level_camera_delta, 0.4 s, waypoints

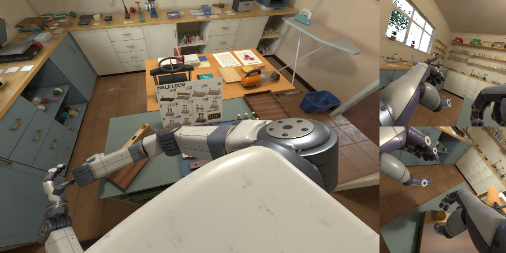R -439 655 189, -1 100 0, -65 0 76, 42, tips 15 18 124, 24 75 125, 6 75 125, -10 41 66, -22 39 59. L -553 604 174, 12 31 94, 79 55 -28, 46, tips 15 -16 124, 20 -77 125, 4 -77 125, -13 -78 121, -28 -80 109. Base. Camera 1610, 0 83 57, 100 0 0

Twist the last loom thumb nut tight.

R501501501500442500494t500506500i500497500m500497500r500500499l500499499 L500500500500500500501t500500500m500500500r500500500l500500501 B500500500
